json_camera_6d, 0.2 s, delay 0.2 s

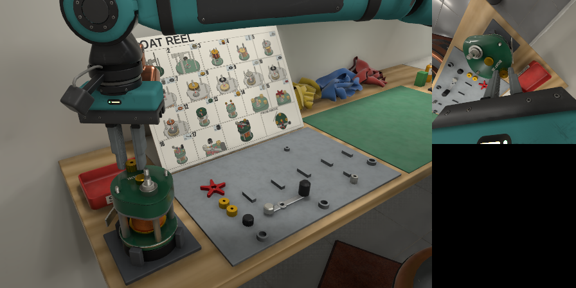R -131 25 511, 2 87 50, -100 -2 7, 19. Camera 409, -2 -87 -49
{"arm": {"position": [-0.131, 0.025, 0.511], "rotation": [-0.075, 0.496, -0.865, -0.997, -0.022, 0.074], "gripper": 0.019}}

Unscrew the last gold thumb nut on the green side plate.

{"arm": {"position": [-0.130, 0.026, 0.511], "rotation": [0.832, 0.264, -0.488, -0.554, 0.419, -0.719], "gripper": 0.013}}
